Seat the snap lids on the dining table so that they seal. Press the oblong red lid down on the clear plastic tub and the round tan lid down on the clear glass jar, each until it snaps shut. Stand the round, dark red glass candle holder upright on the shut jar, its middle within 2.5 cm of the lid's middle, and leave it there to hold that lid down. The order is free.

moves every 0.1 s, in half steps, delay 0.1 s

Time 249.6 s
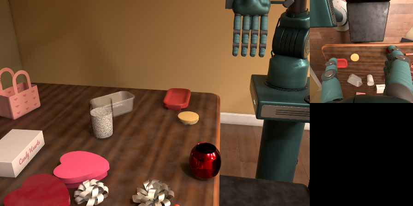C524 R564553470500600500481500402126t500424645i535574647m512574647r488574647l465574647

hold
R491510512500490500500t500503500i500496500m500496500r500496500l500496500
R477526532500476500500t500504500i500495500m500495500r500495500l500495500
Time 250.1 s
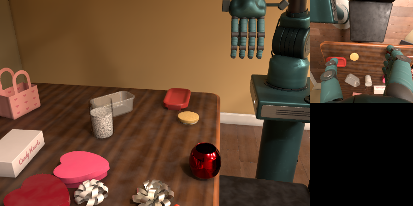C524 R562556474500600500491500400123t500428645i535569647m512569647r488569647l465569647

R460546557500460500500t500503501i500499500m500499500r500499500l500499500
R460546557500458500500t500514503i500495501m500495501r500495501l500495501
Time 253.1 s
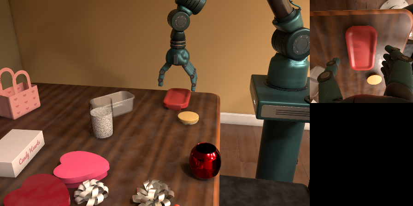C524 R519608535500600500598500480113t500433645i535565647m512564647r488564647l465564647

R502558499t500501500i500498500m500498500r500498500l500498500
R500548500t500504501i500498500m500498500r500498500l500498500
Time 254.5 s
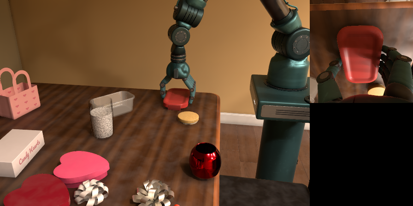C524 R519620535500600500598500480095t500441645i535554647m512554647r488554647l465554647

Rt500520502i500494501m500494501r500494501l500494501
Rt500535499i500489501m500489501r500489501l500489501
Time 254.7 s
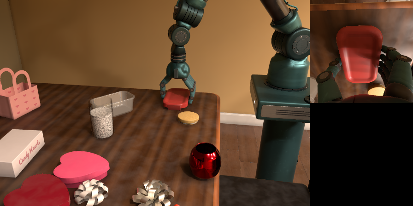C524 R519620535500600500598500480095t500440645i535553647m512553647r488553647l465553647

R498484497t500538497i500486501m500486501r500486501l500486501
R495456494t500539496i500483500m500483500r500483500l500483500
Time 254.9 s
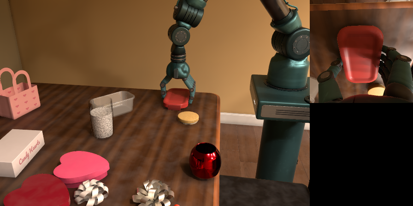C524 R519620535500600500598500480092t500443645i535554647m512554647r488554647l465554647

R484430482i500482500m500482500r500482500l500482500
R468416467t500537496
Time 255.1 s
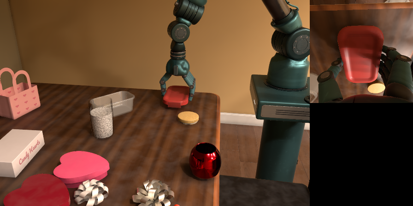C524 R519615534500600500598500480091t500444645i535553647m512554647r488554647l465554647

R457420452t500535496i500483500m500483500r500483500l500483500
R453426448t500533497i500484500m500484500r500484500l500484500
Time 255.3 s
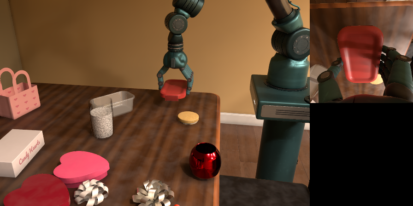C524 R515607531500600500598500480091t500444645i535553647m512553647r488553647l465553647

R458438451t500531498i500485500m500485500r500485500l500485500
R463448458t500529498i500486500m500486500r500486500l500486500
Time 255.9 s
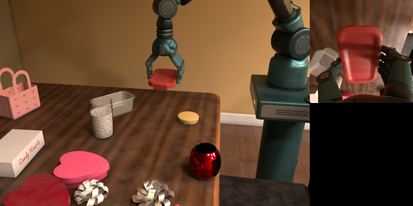C524 R506593520500600500598500480092t500442645i535552647m512552647r488552647l465552647

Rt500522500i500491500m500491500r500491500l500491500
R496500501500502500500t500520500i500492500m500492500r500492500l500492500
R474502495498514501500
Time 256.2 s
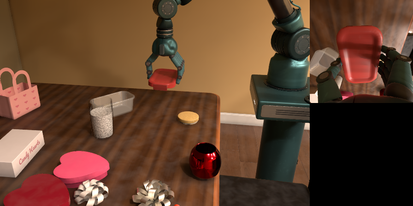C524 R506594520500600500598500480092t500442644i535552647m512552647r488552647l465552647

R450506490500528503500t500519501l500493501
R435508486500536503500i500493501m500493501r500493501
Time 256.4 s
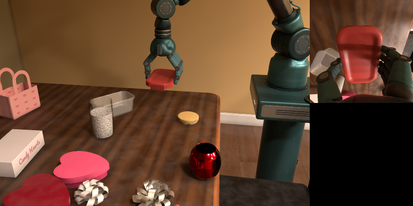C524 R503594520500600500597500475092t500442644i535552646m512552646r488552646l465552646

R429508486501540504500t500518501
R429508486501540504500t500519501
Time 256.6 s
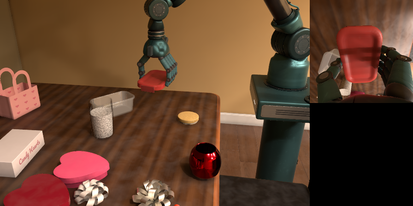C524 R496595518499600500593501462092t500442644i535553647m512553647r488553647l465553647

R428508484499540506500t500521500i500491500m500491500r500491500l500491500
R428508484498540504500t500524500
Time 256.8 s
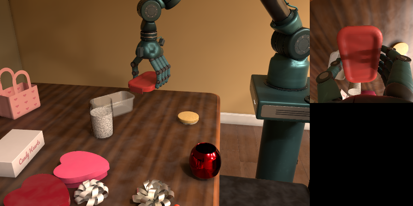C524 R489595517497600501586503450092t500442644i535553647m512553647r488553647l465553647

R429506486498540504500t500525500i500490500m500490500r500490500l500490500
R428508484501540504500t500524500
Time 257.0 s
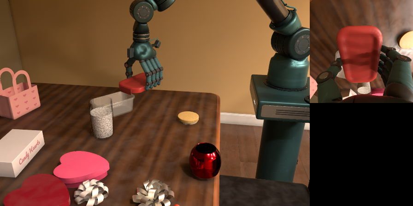C524 R482596515496600500579503438092t500442644i535552647m512552647r488552647l465552647

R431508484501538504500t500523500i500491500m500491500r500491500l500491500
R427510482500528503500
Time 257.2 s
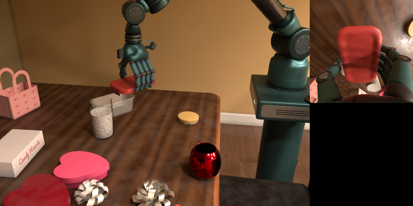C524 R475597514495600501570504428092t500442644i535552647m512552647r488552647l465552647

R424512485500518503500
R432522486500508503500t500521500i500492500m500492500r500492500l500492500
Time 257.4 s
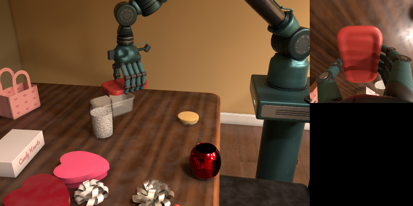C524 R468598512495600502563504422092t500442644i535552647m512552647r488552647l465552647

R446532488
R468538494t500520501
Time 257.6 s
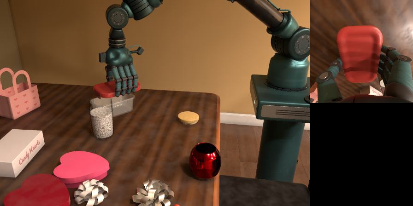C524 R461600511494600502561505421092t500442644i535552646m512553646r488553646l465553646

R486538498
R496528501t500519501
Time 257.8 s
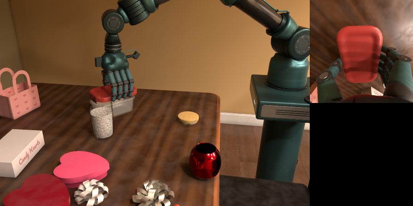C524 R459604510494600502561505421092t500442644i535553646m512553646r488553646l465553646

R498520501
R498510504
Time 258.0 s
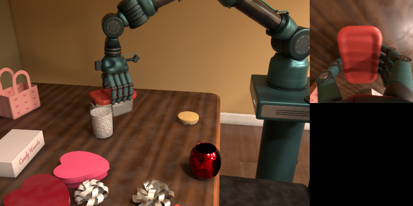C524 R458606510494600502561505421092t500442644i535552646m512552646r488552646l465552646

R495506506t500519501i500493501m500493501r500493501l500493501
R492502503t500518501
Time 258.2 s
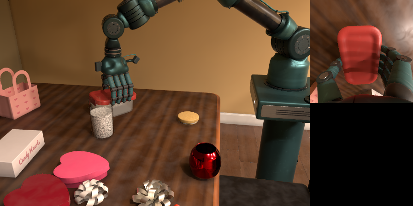C524 R458607511493600501561505421092t500442644i535552646m512552646r488553646l465553646

R490502497500502497500
R491506494498502491500t500520501i500492500m500492500r500492501l500491501
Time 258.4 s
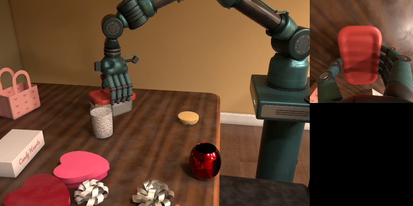C524 R457607511494600501561505421092t500442644i535553647m512553647r488553646l465553646

R493510498495500486500t500523500i500491500m500491500r500491500
R497514502493498488500t500524500r500490500l500491500
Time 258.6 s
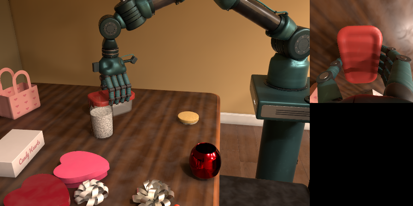C524 R456608511497600500560502420092t500442644i535553647m512553647r488553647l465553647

R500516503497500492500i500491500m500491500
R500512500t500523500r500491500
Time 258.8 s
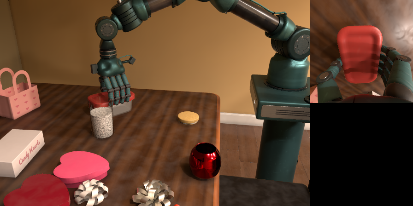C524 R456609511501600498561498421092t500442644i535552647m512552647r488552646l465552647

R500506500499500498500
Rt500521501r500492501
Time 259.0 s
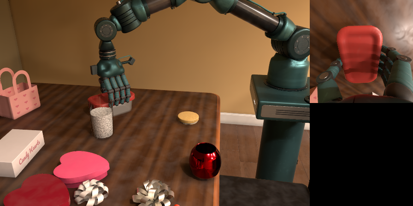C524 R456610511502600498560498420092t500442644i535552646m512552646r488552646l465552647

hold
Rt500520501i500492501m500492501l500492501
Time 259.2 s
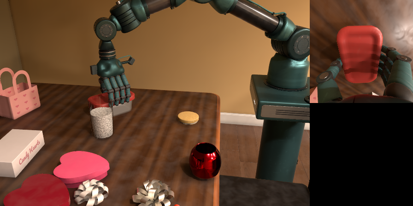C524 R456610511502600498561497421092t500442644i535553646m512553646r488553646l465553647

R500508500t500519501
R500512500
R500516500t500521500
R502518499t500522500i500491500m500491500l500491500
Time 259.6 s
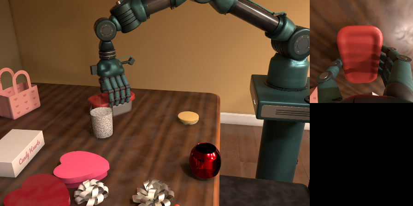C524 R456610511502600498561497421092t500442644i535553647m512553647r488553646l465553647

R502518499t500523500r500490500
Ri500490500m500490500l500490500
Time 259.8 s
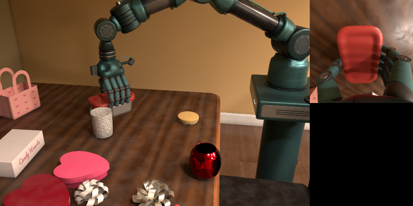C524 R456610511502600497561497421092t500442644i535552646m512552646r488553646l465553647

R500514500i500491501m500491501
R500506500t500521501r500492501l500492501
R500500500
R500494500t500519501i500492501m500492501l500492500
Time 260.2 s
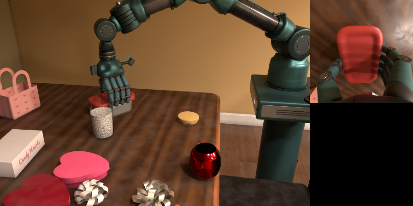C524 R456610511502600498561497421092t500442644i535553646m512553646r488553646l465553647

R500490500t500520501
Rt500521500
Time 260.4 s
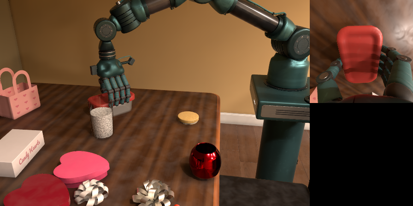C524 R456610511502600498561497421092t500442644i535553647m512553647r488553647l465553647

Rt500522500i500491500m500491500r500491500
Rl500491500
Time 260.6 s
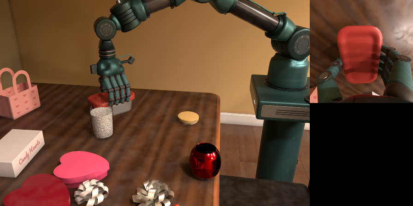C524 R456609511502600498561497421092t500442644i535553647m512553647r488553647l465553647

hold
R500500500t500521501
R500504500
R500508500
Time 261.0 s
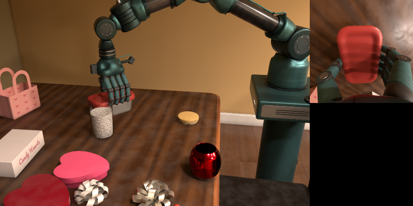C524 R456609511502600498561497421092t500442644i535552647m512552646r488552646l465552646

R500508500t500520501i500493501m500492501r500492501l500493501
Rt500519501m500493501r500493501
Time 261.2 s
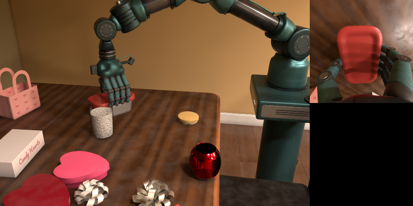C524 R456610511502600498561497421092t500442644i535552647m512552646r488552646l465552646

hold
Rt500521500i500492500m500492500r500492500l500492500
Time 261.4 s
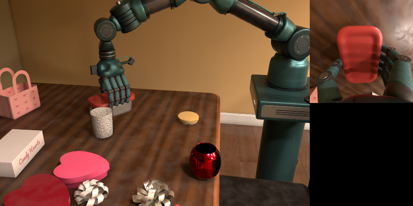C524 R456610511502600498561497421092t500442644i535552647m512552647r488552647l465552647

Rt500523500i500491500m500491500r500491500l500491500
Rt500517501i500495500m500492501r500492501l500495500
Rt500507503i500505501m500500502r500500502l500510500
Rt500496504i500526497m500511502r500511502l500526497
Rt500485501i500540489m500514501r500514501l500544485
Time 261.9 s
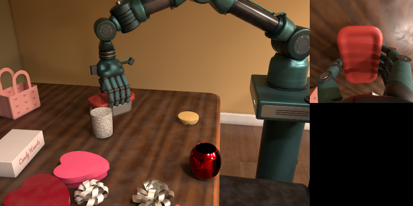C524 R456610511502600498561497421094t500442645i535556647m512555647r488555648l465558647

Rt500482499i500537486m500517499r500517499l500533488
Rt500485497i500524487l500520489
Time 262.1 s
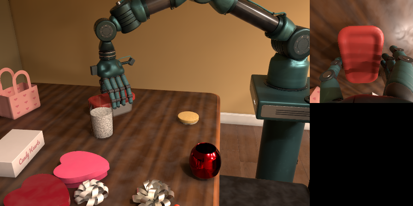C524 R456610511502600498561497421112t500435647i535584642m512565648r488565648l465586640

Rt500492498i500513491l500509493
Ri500507494r500502499l500505495
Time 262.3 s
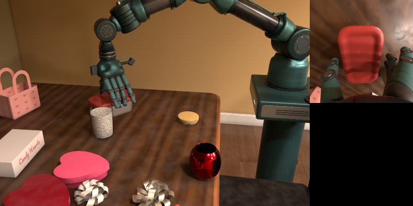C524 R456610511502600498561497421126t500427645i535598633m512573647r488573647l465597634

Rl500508493
R502482499t500503500i500501499m500497500r500497500l500506494
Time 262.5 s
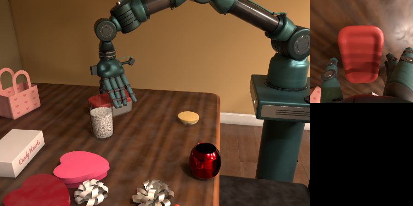C524 R456610511502600498561497421126t500425645i535602630m512574647r488574647l465597634

R503452500t500507500m500493500r500493500
R506420498500502503500t500510500m500491500r500491500
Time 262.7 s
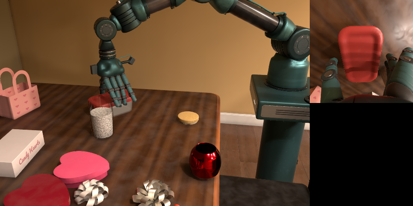C524 R456608511502600498561497421126t500426645i535601631m512572647r488572647l465600631

R515400496500504503500t500510499m500490499r500490499
R537406490500504503500t500509499m500490499r500490499
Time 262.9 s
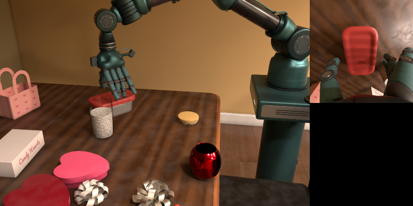C524 R457600511501600498560498420114t500432645i535601631m512565647r488565647l465599633

R570434483500504503500t500508499m500491499r500491499
R595474477498504504500t500506499m500496500r500496500
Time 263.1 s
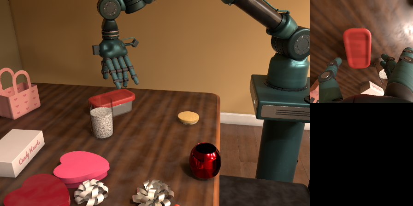C524 R461591509500600497559498419102t500437645i535601631m512558647r488558646l465598633

R608506474498504504500t500502500r500498500
R610528473498506504500t500505502i500500499m500491501r500490501l500503497
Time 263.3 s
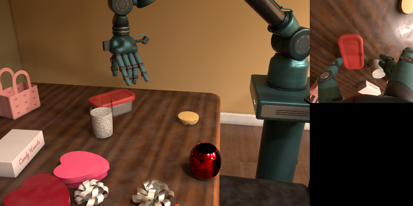C524 R471589507498600497558499418097t500440645i535601631m512556646r488556646l465598633

R610536473t500498500i500502498m500498500r500498500l500504496
R611536472500504503500t500501499
